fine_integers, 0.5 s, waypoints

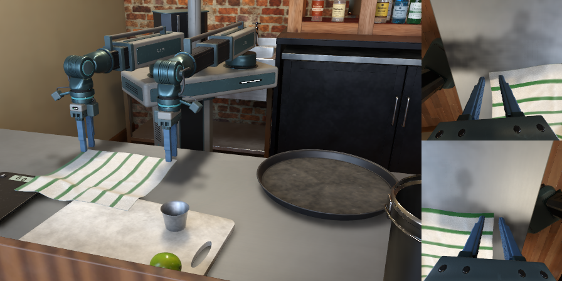R 295 -546 938, 2 -2 -100, -71 71 -3, 32. L 487 -353 939, 2 -2 -100, 70 -72 3, 31. Camera 1455 -768 1407, -81 45 -38, 49 87 0
29488,-54576,93846,-11953,28907,-506,3185,48654,-35291,93853,28881,11760,245,3101

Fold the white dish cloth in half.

29422,-54498,92917,-11951,28905,-505,3185,48588,-35217,92932,28883,11758,246,3101
